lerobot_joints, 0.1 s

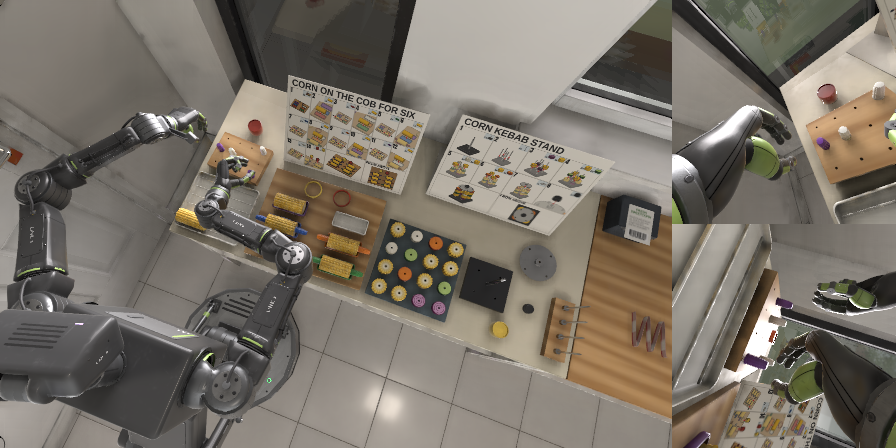R joints 71 6 -96 86 1 -74 20, 595 48 93, 74 -50 -45, 56 83 0, 26, tips 15 27 124, 24 67 125, 6 68 125, -10 40 66, -21 39 60. L joints 81 40 -83 79 58 -61 46, 646 231 119, 1 -2 -100, -100 -2 -1, 26, tips 14 -26 125, 24 -68 125, 6 -67 125, -10 -40 66, -21 -39 60. Torso joints 354. Base. Camera 241 -380 1159, 25 9 -96, 33 -94 0
{"right_j1.pos": 71.1, "right_j2.pos": 5.8, "right_j3.pos": -95.6, "right_j4.pos": 86.0, "right_j5.pos": 1.4, "right_j6.pos": -74.1, "right_j7.pos": 19.9, "right_grip.pos": 27, "right_thumb_x.pos": 15.3, "right_thumb_y.pos": 26.6, "right_thumb_z.pos": 124.3, "right_index_x.pos": 23.7, "right_index_y.pos": 67.2, "right_index_z.pos": 125.3, "right_middle_x.pos": 5.9, "right_middle_y.pos": 67.6, "right_middle_z.pos": 125.5, "right_ring_x.pos": -10.2, "right_ring_y.pos": 40.1, "right_ring_z.pos": 66.2, "right_little_x.pos": -21.3, "right_little_y.pos": 39.4, "right_little_z.pos": 59.6, "left_j1.pos": 81.2, "left_j2.pos": 40.4, "left_j3.pos": -82.7, "left_j4.pos": 78.5, "left_j5.pos": 57.8, "left_j6.pos": -61.0, "left_j7.pos": 46.1, "left_grip.pos": 27, "left_thumb_x.pos": 14.4, "left_thumb_y.pos": -26.3, "left_thumb_z.pos": 124.5, "left_index_x.pos": 23.5, "left_index_y.pos": -67.5, "left_index_z.pos": 125.4, "left_middle_x.pos": 6.3, "left_middle_y.pos": -67.1, "left_middle_z.pos": 125.4, "left_ring_x.pos": -9.7, "left_ring_y.pos": -40.0, "left_ring_z.pos": 66.0, "left_little_x.pos": -21.5, "left_little_y.pos": -39.4, "left_little_z.pos": 59.6, "t1.pos": 353.8, "forward.pos": 0.0, "left.pos": 0.0, "turn_left.pos": 0.0}

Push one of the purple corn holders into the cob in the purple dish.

{"right_j1.pos": 69.1, "right_j2.pos": 5.2, "right_j3.pos": -97.1, "right_j4.pos": 83.7, "right_j5.pos": -1.0, "right_j6.pos": -72.4, "right_j7.pos": 21.9, "right_grip.pos": 27, "right_thumb_x.pos": 15.8, "right_thumb_y.pos": 26.1, "right_thumb_z.pos": 124.3, "right_index_x.pos": 23.7, "right_index_y.pos": 67.1, "right_index_z.pos": 125.3, "right_middle_x.pos": 5.8, "right_middle_y.pos": 67.6, "right_middle_z.pos": 125.4, "right_ring_x.pos": -10.2, "right_ring_y.pos": 40.0, "right_ring_z.pos": 66.2, "right_little_x.pos": -21.0, "right_little_y.pos": 39.4, "right_little_z.pos": 59.7, "left_j1.pos": 81.3, "left_j2.pos": 40.4, "left_j3.pos": -82.7, "left_j4.pos": 78.5, "left_j5.pos": 57.9, "left_j6.pos": -61.0, "left_j7.pos": 46.1, "left_grip.pos": 28, "left_thumb_x.pos": 14.6, "left_thumb_y.pos": -26.0, "left_thumb_z.pos": 124.6, "left_index_x.pos": 23.5, "left_index_y.pos": -67.7, "left_index_z.pos": 125.5, "left_middle_x.pos": 6.3, "left_middle_y.pos": -66.7, "left_middle_z.pos": 124.6, "left_ring_x.pos": -9.7, "left_ring_y.pos": -40.0, "left_ring_z.pos": 66.1, "left_little_x.pos": -21.3, "left_little_y.pos": -39.4, "left_little_z.pos": 59.2, "t1.pos": 353.4, "forward.pos": -0.1, "left.pos": -0.1, "turn_left.pos": 0.0}
